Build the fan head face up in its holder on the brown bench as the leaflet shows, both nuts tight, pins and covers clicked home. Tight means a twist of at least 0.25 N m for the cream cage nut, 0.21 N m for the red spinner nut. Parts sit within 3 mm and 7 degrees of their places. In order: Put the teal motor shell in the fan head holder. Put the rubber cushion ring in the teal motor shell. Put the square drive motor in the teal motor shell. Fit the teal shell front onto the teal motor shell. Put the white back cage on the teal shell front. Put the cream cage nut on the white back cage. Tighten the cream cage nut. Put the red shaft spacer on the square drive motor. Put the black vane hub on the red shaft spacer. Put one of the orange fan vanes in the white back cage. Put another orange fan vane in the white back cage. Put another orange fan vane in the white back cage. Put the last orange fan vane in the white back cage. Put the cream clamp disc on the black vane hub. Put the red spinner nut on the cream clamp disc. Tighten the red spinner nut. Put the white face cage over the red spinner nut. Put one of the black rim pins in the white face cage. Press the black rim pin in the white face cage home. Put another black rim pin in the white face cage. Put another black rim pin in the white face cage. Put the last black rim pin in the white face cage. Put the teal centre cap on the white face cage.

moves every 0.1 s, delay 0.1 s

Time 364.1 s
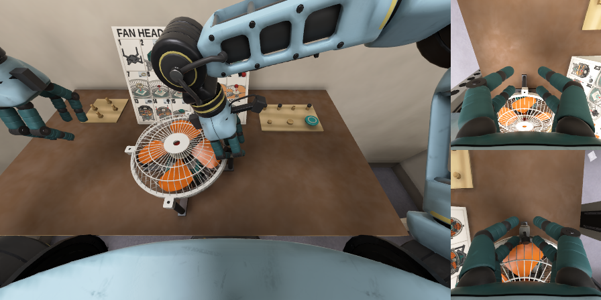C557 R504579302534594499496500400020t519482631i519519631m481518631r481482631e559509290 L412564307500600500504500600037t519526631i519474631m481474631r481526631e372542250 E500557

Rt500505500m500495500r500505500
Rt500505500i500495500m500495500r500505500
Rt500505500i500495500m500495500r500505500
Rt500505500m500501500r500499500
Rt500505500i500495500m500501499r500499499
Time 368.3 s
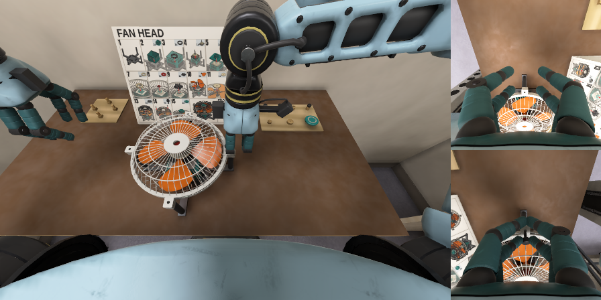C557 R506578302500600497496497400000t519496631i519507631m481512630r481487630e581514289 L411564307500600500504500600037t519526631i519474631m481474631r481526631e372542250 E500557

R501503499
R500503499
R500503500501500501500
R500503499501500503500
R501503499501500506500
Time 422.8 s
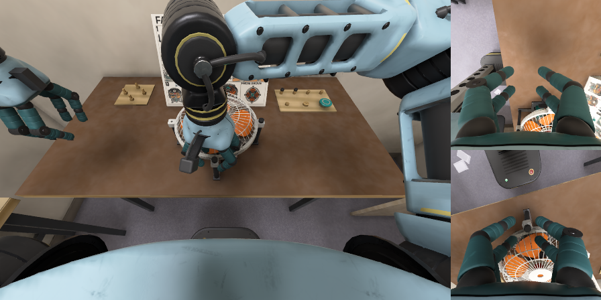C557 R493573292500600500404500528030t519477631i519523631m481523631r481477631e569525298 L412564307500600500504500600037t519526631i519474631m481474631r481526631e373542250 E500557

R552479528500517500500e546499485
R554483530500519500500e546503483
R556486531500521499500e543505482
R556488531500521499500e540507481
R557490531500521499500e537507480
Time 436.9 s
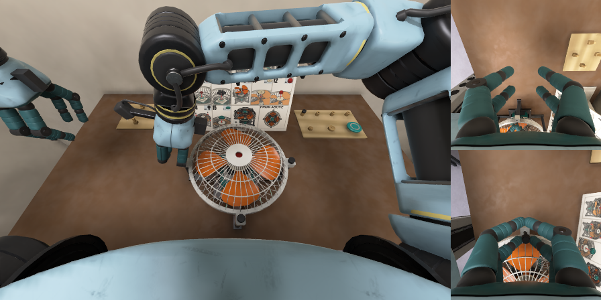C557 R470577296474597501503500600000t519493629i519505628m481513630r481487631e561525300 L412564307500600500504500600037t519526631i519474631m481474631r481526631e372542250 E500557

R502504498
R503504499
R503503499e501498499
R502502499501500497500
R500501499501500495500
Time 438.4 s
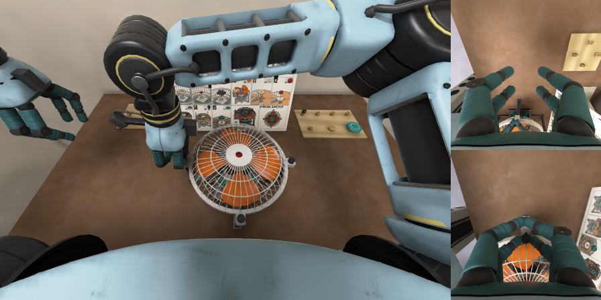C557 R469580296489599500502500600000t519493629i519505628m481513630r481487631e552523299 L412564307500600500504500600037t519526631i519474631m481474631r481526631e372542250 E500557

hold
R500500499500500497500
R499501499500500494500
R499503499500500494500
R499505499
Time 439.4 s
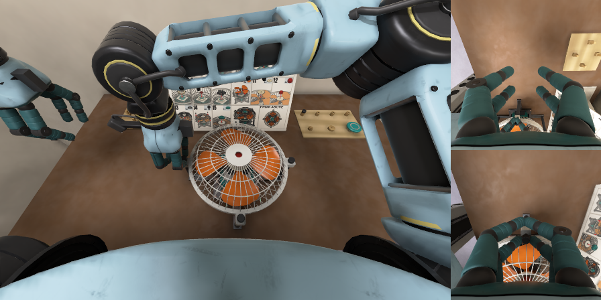C557 R469581296495600500502500600000t519493629i519505628m481513630r481487631e548524299 L412564307500600500504500600037t519526631i519474631m481474631r481526631e372542250 E500557

hold
hold
hold
hold
hold
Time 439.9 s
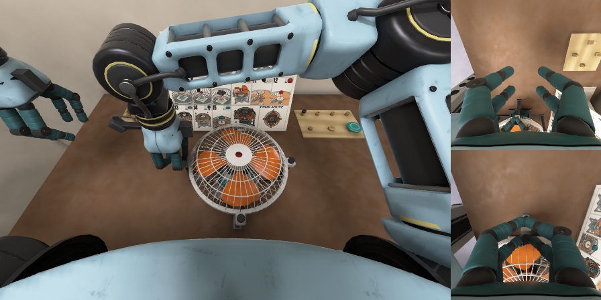C557 R469582296495600500502500600000t519493629i519505628m481513630r481487631e548524299 L412564307500600500504500600037t519526631i519474631m481474631r481526631e372542250 E500557

hold
hold
R501500500
hold
R501500501
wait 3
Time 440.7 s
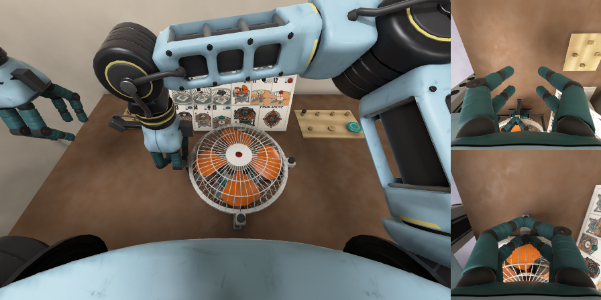C557 R469581296495600500502500600000t519493629i519505628m481513630r481487631e548524299 L412564307500600500504500600037t519526631i519474631m481474631r481526631e372542250 E500557

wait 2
R500499499i500493497m500486494r500515494
R499497499t500499500i500500499m500492497r500509497
R499495499500500499500t500492501i500509502m500501499r500500499
R500493499500500497500t500490502i500513503m500505500r500496500
R500489498501500496500m500505500r500496500
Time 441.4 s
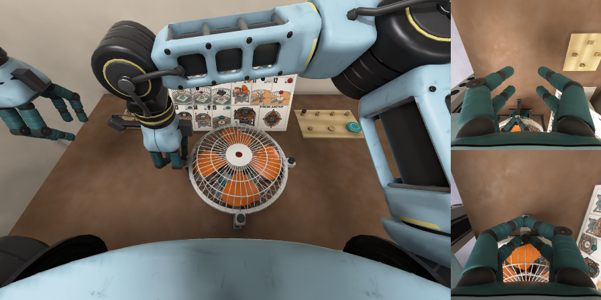C557 R469581296495600500502501600000t519490629i519506628m481514631r481486631e548524298 L412564307500600500504500600037t519526631i519474631m481474631r481526631e372542250 E500557

R501488498501500496500t500499502i500504502m500502501r500499501
R501489498t500507498i500489496m500489496r500512496
R501492499t500504500i500496500m500496500r500504500
Rt500504500i500497500m500497500r500504500
R501499500t500502501i500500502m500500502r500501502
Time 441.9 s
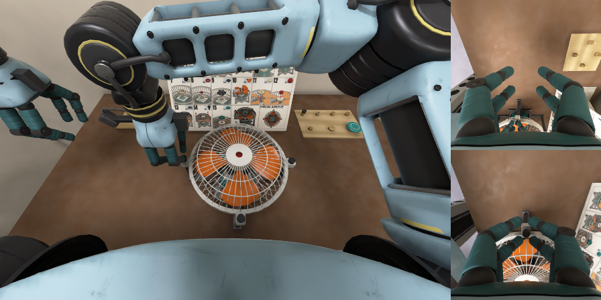C557 R469577296500600500502500600008t519487630i519511629m481513630r481488630e546522297 L412564307500600500504500600037t519526631i519474631m481474631r481526631e373542250 E500557

R501502499t500503501i500498501m500498501r500503501
R501505499t500504501i500497501m500497501r500504501
R501507499t500505500i500496500m500496500r500505500
R501508499t500505500i500496500m500495500r500505500
R501509499i500496500m500495500
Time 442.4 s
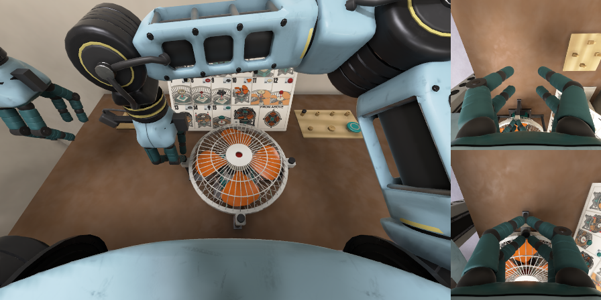C557 R469578296500600500502500600001t519492632i519509631m481510631r481491631e545522297 L412564307500600500504500600037t519526631i519474631m481474631r481526631e373542250 E500557

R501509499t500502499i500498499r500502499
R501511500t500506497i500491496m500492496r500509496
R501512500
R501511499i500492496
hold
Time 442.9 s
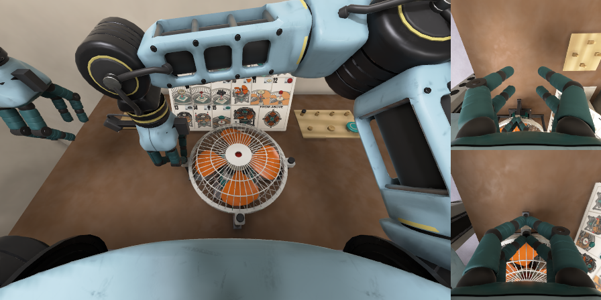C557 R468580296500600500502500600000t519495631i519507631m481508631r481493631e545523298 L412564307500600500504500600037t519526631i519474631m481474631r481526631e372542251 E500557

R501500499t500506497i500492496m500491496r500510495
R501492500r500510496
R501486500t500500499i500498498m500497498r500503498
R501483499t500489500i500509500m500507500r500491500
R501487498t500483501i500516501m500516501r500483501
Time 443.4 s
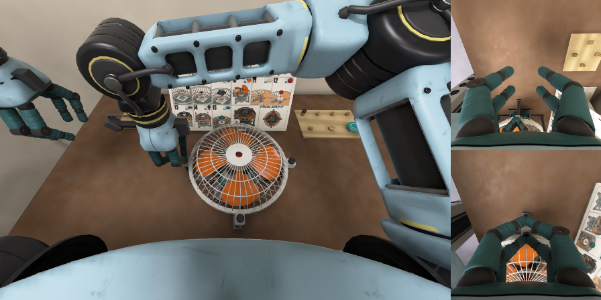C557 R469580296500600500502500600000t519495631i519506630m481507630r481495631e545523297 L412564307500600500504500600037t519526631i519474631m481474631r481526631e373542250 E500557

Rt500484501i500516501m500515501r500483501
hold
hold
hold
hold
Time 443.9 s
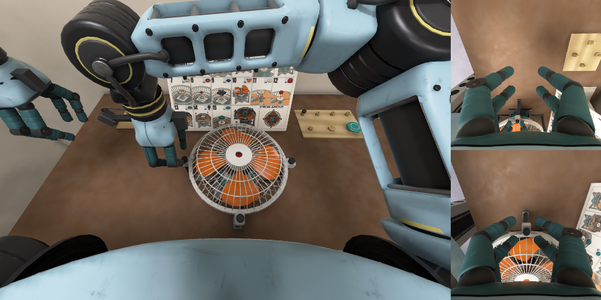C557 R469577296500600500502500600028t519478632i519522631m481522631r481478631e545522297 L412564307500600500504500600037t519526631i519474631m481474631r481526631e373542250 E500557

hold
hold
R502500499
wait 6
R505485493500503500500
R511471487500506500500
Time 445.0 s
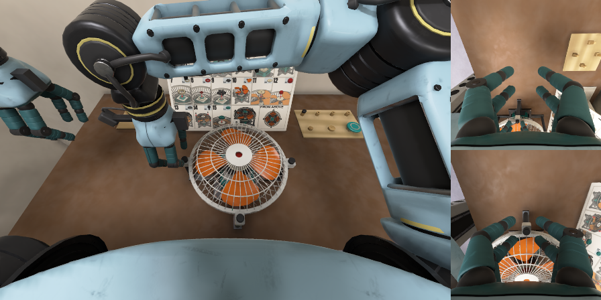C557 R469577296500600500502500600030t519477632i519523631m481523631r481477631e546522297 L412564307500600500504500600037t519526631i519474631m481474631r481526631e373542250 E500557

R523457485500510500500e519477490
R534452488500513500500
R546454498500515500500
R554461508499517499500
R559470517499518499500
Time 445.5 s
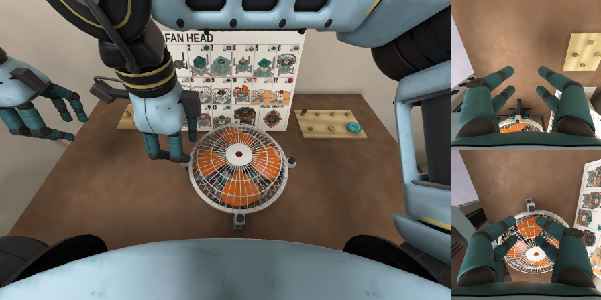C557 R479561292499600501516499599030t519477632i519523631m481523631r481477631e555514294 L412564307500600500504500600037t519526631i519474631m481474631r481526631e373542250 E500557

R562477523499519499500
R563483527500520499500e552501489
R563487530500520499500
R562492532500521499500
R561496534500522499500
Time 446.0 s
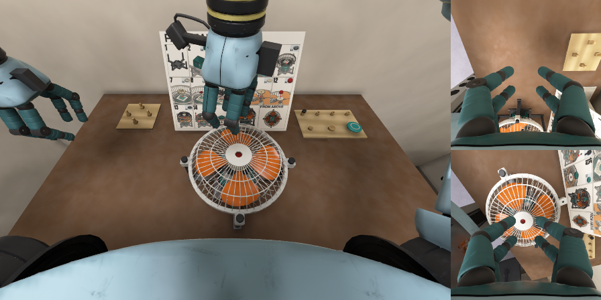C557 R504551302499600500543500590030t519477632i519523631m481523631r481477631e578513290 L412564307500600500504500600037t519526631i519474631m481474631r481526631e372542250 E500557

R561501536500522499500
R560504537500522499500e535513487
R559507538500522499500e531513487
R559509539500523499500e526513488
R557513540500523499500e522515491
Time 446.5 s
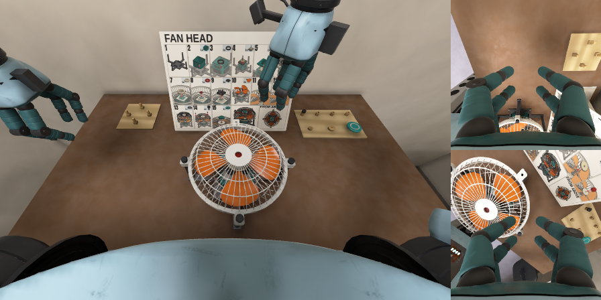C557 R529551317499600500569501573030t519477632i519523631m481523631r481477631e595519284 L411564307500600500504500600037t519526631i519474631m481474631r481526631e372542250 E500557

R556516541500523499500e518515493
R554519541501522499500
R553523542501522499500
R550526542501521499500
R548530542501521499500
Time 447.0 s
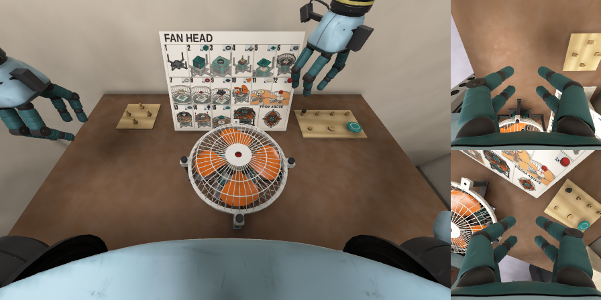C557 R552558334499600499589501546030t519477632i519523631m481523631r481477631e602525281 L411564307500600500504500600037t519526631i519474631m481474631r481526631e372542250 E500557

R544535542501520499500
R541539542501519499500
R536544541501518499500
R531548540501517499500
R524553537501516499500
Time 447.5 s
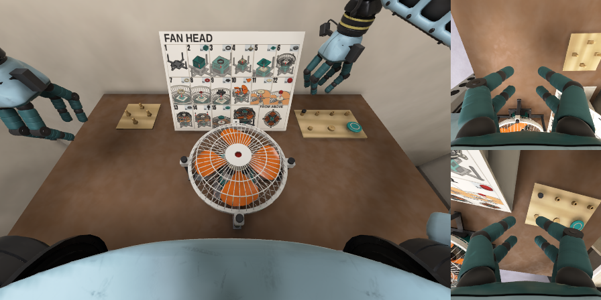C557 R570572352499600499598501519030t519477632i519523631m481523631r481477631e602532284 L411564307500600500504500600037t519526631i519474631m481474631r481526631e372542250 E500557

R519555534501515499500e483519520
R512552526502511499500e486517516
R507543518502508499500
R503527510
R502513504
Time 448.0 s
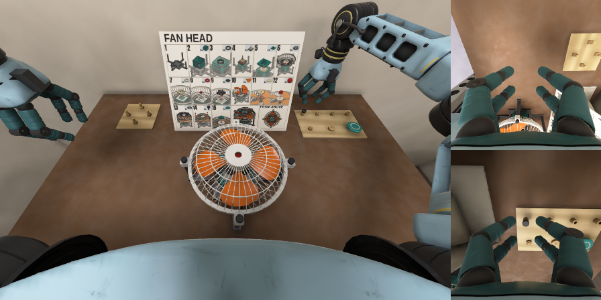C557 R578594365500600499600500500030t519477632i519523631m481523631r481477631e597540291 L411564306500600500504500600037t519526631i519474631m481474631r481526631e372542250 E500557

hold
hold
hold
hold
hold
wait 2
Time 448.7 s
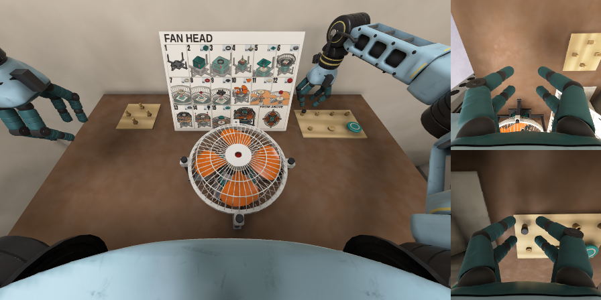C557 R578597367500600500600500498030t519477632i519523631m481523631r481477631e596541292 L411564307500600500504500600037t519526631i519474631m481474631r481526631e372542250 E500557

hold
R499500499
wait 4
R500507498
R499514498
R499519498
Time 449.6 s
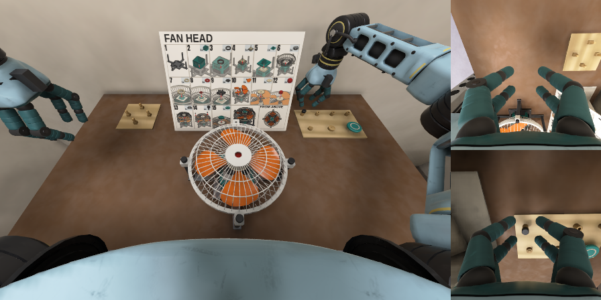C557 R578598367500600500600500498030t519477632i519523631m481523631r481477631e596541292 L411564307500600500504500600037t519526631i519474631m481474631r481526631e372542250 E500557

R499518499t500507500i500494500m500494500r500507500
R499513499t500512500i500488500m500488500r500512500
R500507499t500509500i500491500m500491500r500509500
R500503499t500505498i500494498m500494498r500507498
Rt500507497i500489496m500489496r500512496
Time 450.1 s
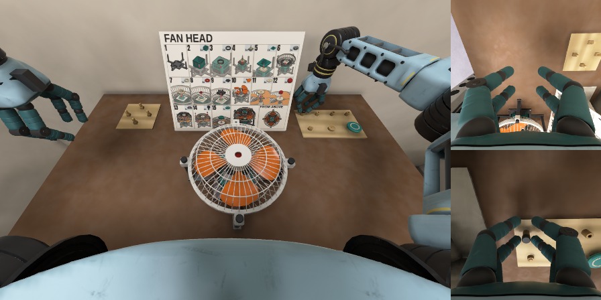C557 R577605367500600500600500498012t519486632i519515631m481515631r481485632e596544292 L411564307500600500504500600037t519526631i519474631m481474631r481526631e372542250 E500557

Rt500510495i500485493m500484493r500517492
hold
R500498499i500492497
R500497499t500501500i500498500m500488496r500511496
R500494499t500503499i500495498m500486494r500514494
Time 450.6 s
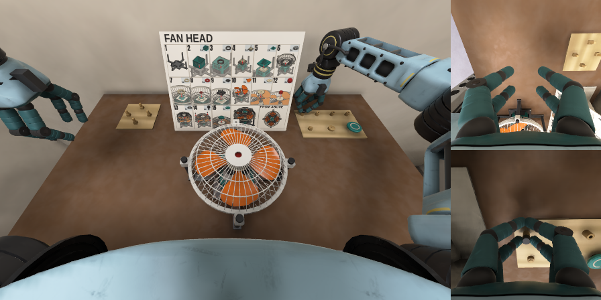C557 R577605367500600500600500498000t519493628i519505627m481514630r481487631e596544292 L411564307500600500504500600037t519526631i519474631m481474631r481526631e372542250 E500557

R500491499i500494497m500485494r500515494
R501488499t500504498r500515493
R501486499i500494497
R501483499
R500481498
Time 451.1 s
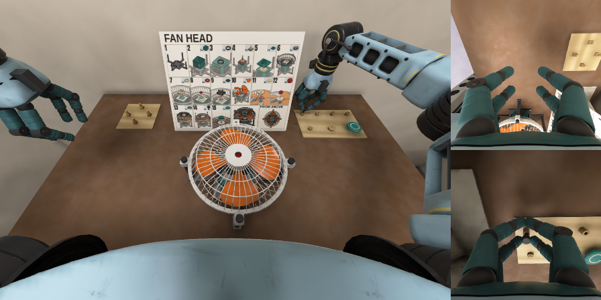C557 R577601367500600500600500498000t519493628i519505628m481514631r481487631e596543292 L411564307500600500504500600037t519526631i519474631m481474631r481526631e372542250 E500557

R500485499m500484493
hold
hold
hold
hold
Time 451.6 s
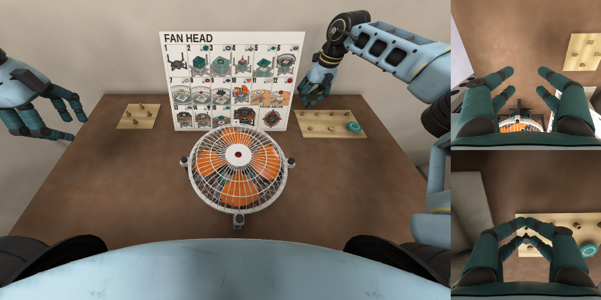C557 R577596367500600500600500498000t519493628i519505628m481514631r481487630e596541292 L411564307500600500504500600037t519526631i519474631m481474631r481526631e372542250 E500557

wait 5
R497489486
R493478473501500500500
R486466460503500500500
R478460454504500500500
R470459453504500500500
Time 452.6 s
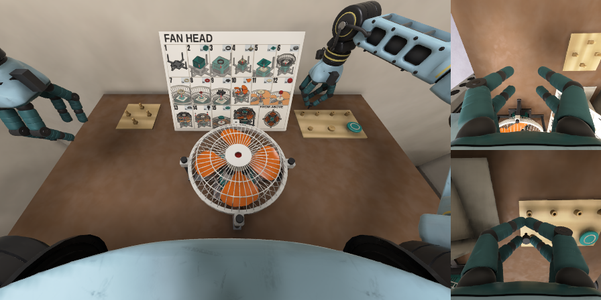C557 R574589358501600503600500498000t519493628i519505628m481514631r481487630e601538287 L411564306500600500504500600037t519526631i519474631m481474631r481526631e372542250 E500557

R463459454504500500500
R458462456504500500500e506484487
R454463458504500501500e500482492
R451465460504500501500e494480497
R448467462504500501500
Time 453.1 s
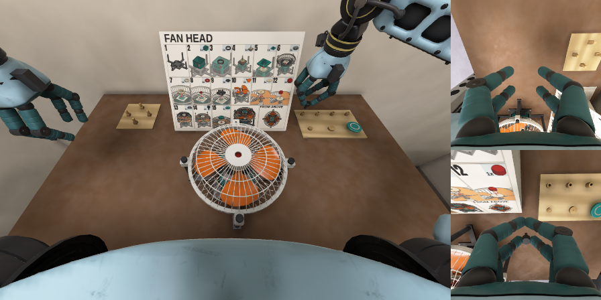C557 R559574342501599510600499498000t519493628i519505628m481514631r481487630e607532279 L411564307500600500504500600037t519526631i519474631m481474631r481526631e372542250 E500557

R445470465504500500500
R442473467505500500500
R439478471505500500500
R436483474505500501500e464476516
R434493482504500501500e457478519
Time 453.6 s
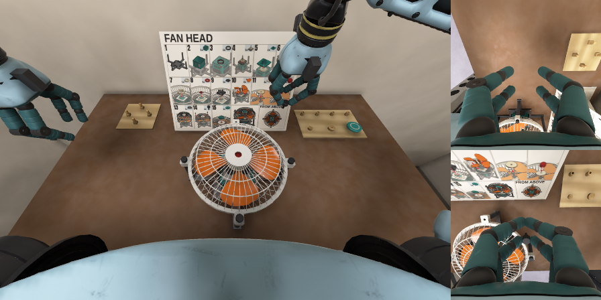C557 R533561327502598518600499498000t519493628i519505628m481514631r481487630e600523281 L411564307500600500504500600037t519526631i519474631m481474631r481526631e372542250 E500557

R434505491504500501500e453483520
R443523505504500501500
R456537516504500501500
R474542520504500501500
R488539517
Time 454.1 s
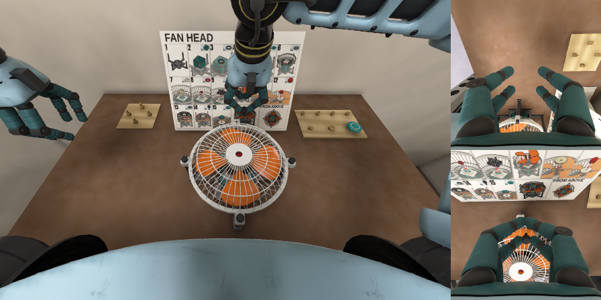C557 R511566327502597523600498498000t519493628i519505628m481514631r481487630e583517290 L412564307500600500504500600037t519526631i519474631m481474631r481526631e373542250 E500557

R496526510
hold
hold
hold
hold
hold
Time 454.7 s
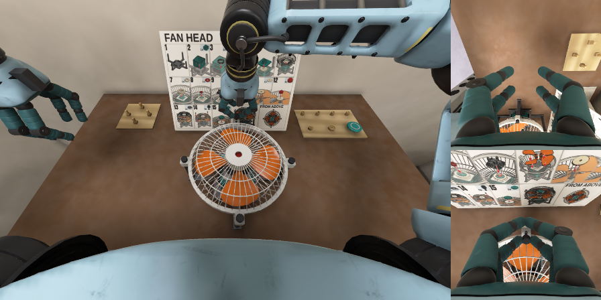C557 R507576332502597526600499498000t519493628i519505628m481514631r481487630e579521294 L412564307500600500504500600037t519526631i519474631m481474631r481526631e372542250 E500557

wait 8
R501501500501500500500
R501503501502500500500
R501504500
R501504498
R501503497
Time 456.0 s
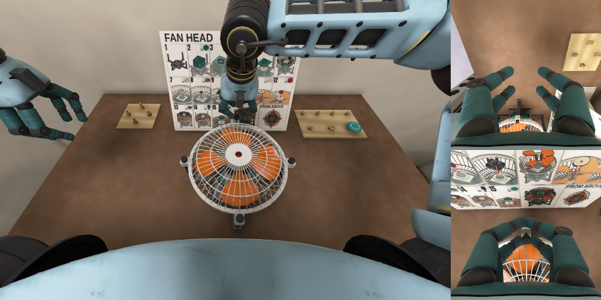C557 R507577332502596527600499498000t519493628i519505628m481514631r481487630e579521294 L412564307500600500504500600037t519526631i519474631m481474631r481526631e372542250 E500557

R501503497
R501502499498500501500
R501502500495500501500
R501502502491500501500
R501502503489500500500
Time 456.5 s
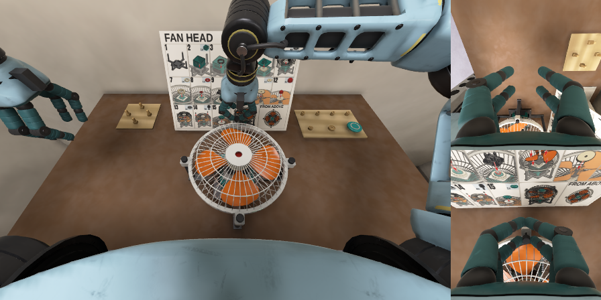C557 R507578332501597524600500498000t519493628i519505628m481514631r481487630e580522294 L412564307500600500504500600037t519526631i519474631m481474631r481526631e372542250 E500557

R501502503489500500500
R501501502491500500500
R501500501m500485494
Rr500514494
hold
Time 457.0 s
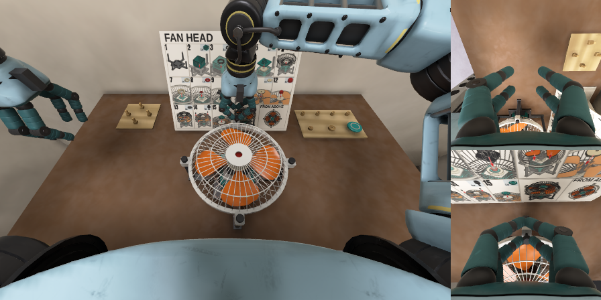C557 R507579333501599511600500498000t519493628i519505628m481512630r481488630e577524296 L412564307500600500504500600037t519526631i519474631m481474631r481526631e372542250 E500557

hold
hold
hold
R502500500
hold
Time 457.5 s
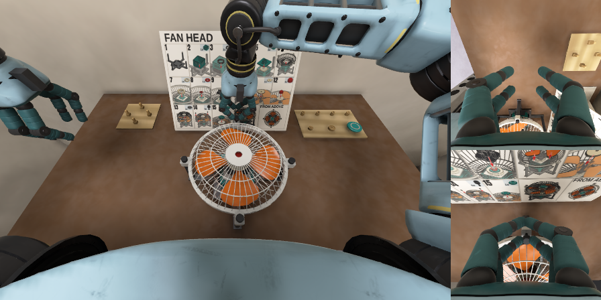C557 R507579333501599511600500498000t519493628i519505628m481513630r481488630e577525296 L411564307500600500504500600037t519526631i519474631m481474631r481526631e372542250 E500557

hold
hold
hold
hold
R501501500497500500500
R501502500494500500500
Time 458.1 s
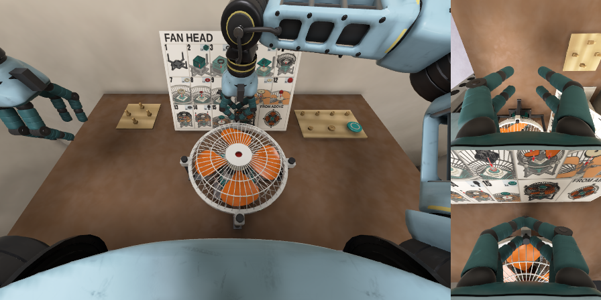C557 R507579333501599511600500498000t519493628i519505628m481514631r481487630e577525296 L412564307500600500504500600037t519526631i519474631m481474631r481526631e372542250 E500557

R501503500494500500500
R501504500
R501505499
R501506499
hold
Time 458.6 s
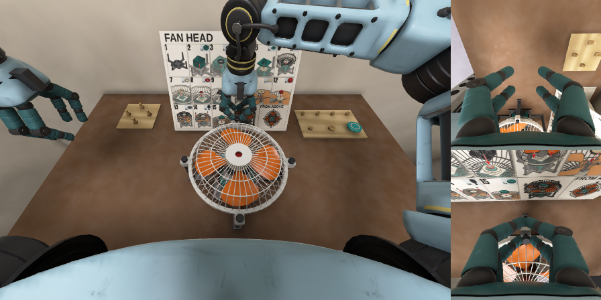C557 R507580334501600505600500498000t519493628i519505628m481514631r481487630e576526297 L412564307500600500504500600037t519526631i519474631m481474631r481526631e372542250 E500557

hold
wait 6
R501501499t500503499i500495498m500486494r500514494
R501499499t500497501i500502500m500493497r500506497
R501496499499500500500t500491502i500510503m500502500r500497500
R501493499498500501500t500490502i500512503m500504500r500495500
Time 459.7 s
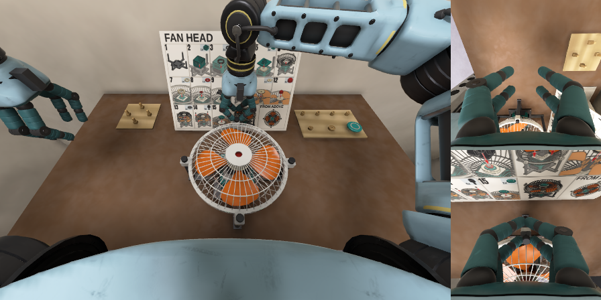C557 R507581334501600505600499498000t519492629i519506628m481514631r481487630e576526297 L412564307500600500504500600037t519526631i519474631m481474631r481526631e372542250 E500557

R501489500496500501500m500504500r500495501
R501487499496500501500t500499501i500503501m500501500r500498500
R501489499t500507498i500489496m500488496r500511496
R501492499t500503500i500497500m500496500r500504500
Rt500503501i500498501m500497501r500503501
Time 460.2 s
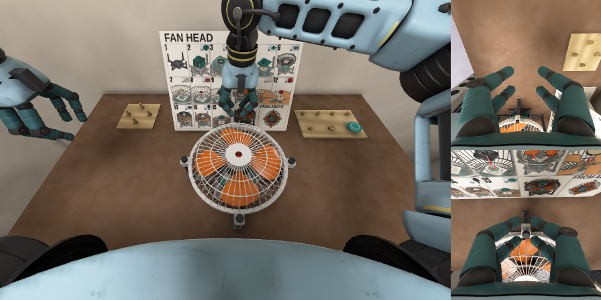C557 R507577333500600500600500498008t519487630i519511629m481513630r481487629e575526297 L412564307500600500504500600037t519526631i519474631m481474631r481526631e372542250 E500557

R501499499t500502501i500500502m500499502r500500502
R501502499t500503501m500497501r500502501
R501505499t500505500i500496500m500496500r500504500
R501507499t500505500i500496500m500495500r500505500
R501508499t500505500i500496500m500495500r500505500
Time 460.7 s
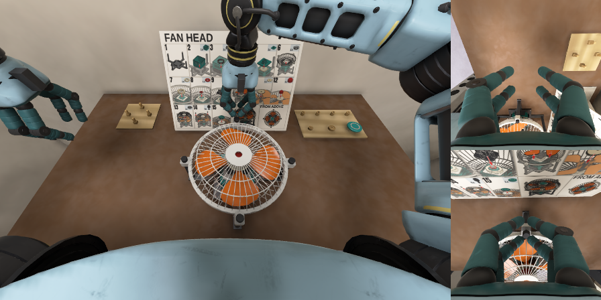C557 R507577334500600500600500498002t519491631i519509631m481509631r481490631e575526297 L412564307500600500504500600037t519526631i519474631m481474631r481526631e372542250 E500557

R501509499i500496500m500495500r500504500
R501509499t499504498i500494497m500494497r500506497
R501511499t499505497i500492496m500492496r500508496
R501512499
R501512499
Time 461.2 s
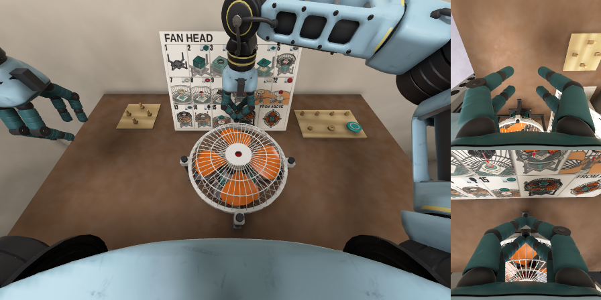C557 R507580334500600500600500498000t518495631i519507630m481507631r481492631e575527298 L411564307500600500504500600037t519526631i519474631m481474631r481526631e372542251 E500557

R501508499
R501501499m500491497r500508497e499496499
R501495499t500504498i500493497m500490496e498495499
R501489499t500499499i500499499m500496498r500503498e498493498
R501484499t500490501i500509501m500508500r500493500
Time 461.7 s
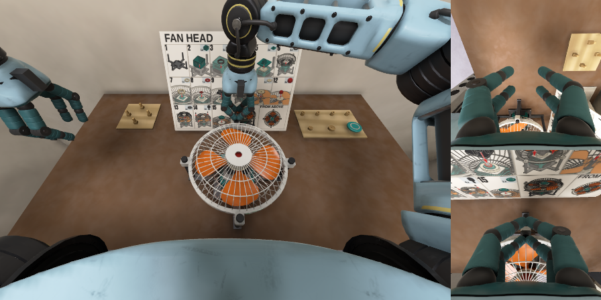C557 R508580334500600500600500498000t518495630i519506630m481507631r481492631e575527298 L412564307500600500504500600037t519526631i519474631m481474631r481526631e372542250 E500557

R501486498t500484501i500516501m500516501r500485501
Rt500485501i500516501m500516501r500485501
hold
Ri500505500
hold
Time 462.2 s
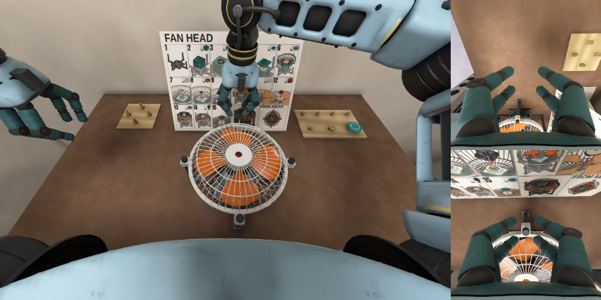C557 R507576333500600500600500498027t518478631i519521631m481521631r481479631e575525297 L412564307500600500504500600037t519526631i519474631m481474631r481526631e372542250 E500557

hold
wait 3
R517496500t500499500i500501500m500501500r500499500
R533493501t500496500i500504500m500504500r500496500
R553492502
R563494502t500495500i500505500m500505500r500494500
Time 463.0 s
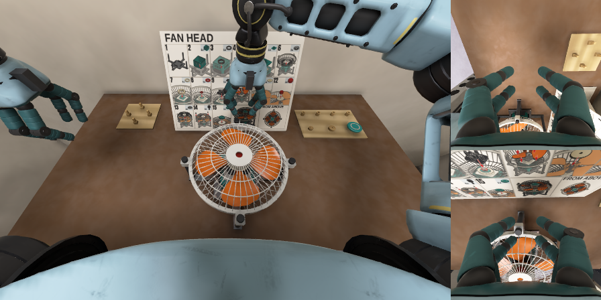C557 R514575334499600500600501498034t518475631i519525631m481525631r481475631e579525296 L412564307500600500504500600037t519526631i519474631m481474631r481526631e373542250 E500557

R569497502t500496500i500504500m500504500
R570500502t500495500i500505500m500506500r500495500
R571501502t500495500i500505500m500505500r500495500e542509473
R571503502t500495500i500506500m500506500r500495500e538509472
R571504502t500495500i500505500m500505500r500495500
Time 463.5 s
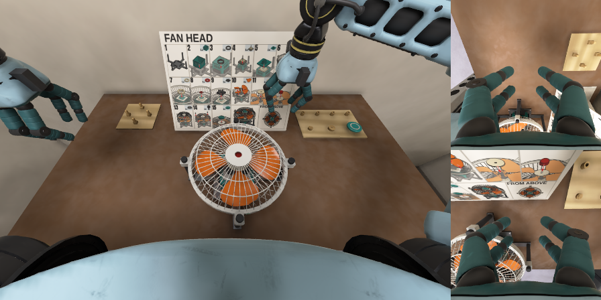C557 R542574335499600501600501498047t518468631i519531631m481531631r481469631e599529286 L411564307500600500504500600037t519526631i519474631m481474631r481526631e372542250 E500557

R571505502t500495500i500506500m500506500r500494500
R571506503t500495500i500505500m500505500r500494500
R570508503t500496500i500505500m500505500r500495500
R570509503
R570511502r500498500
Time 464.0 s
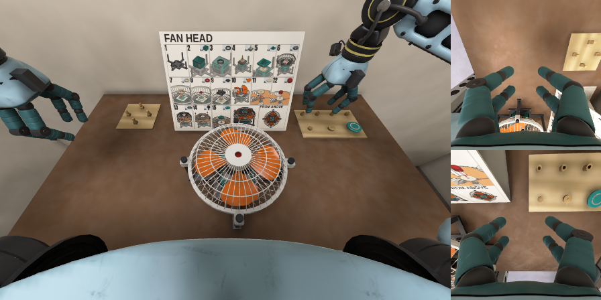C557 R569576336499600500600501498060t518462631i519538631m481538631r481462631e612535274 L411564307500600500504500600037t519526631i519474631m481474631r481526631e372542250 E500557

R570513502
R569515502e512510481
R568518502500499498500e509507485
R566522502
R561530502
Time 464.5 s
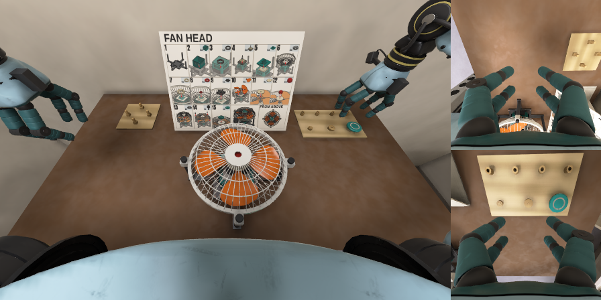C557 R601583337499600500600501498063t518461631i519540631m481540631r481460631e619540264 L411564307500600500504500600037t519526631i519474631m481474631r481526631e372542250 E500557

R554537502500500499500
R540540501
R526537500
R513525499
R505513499
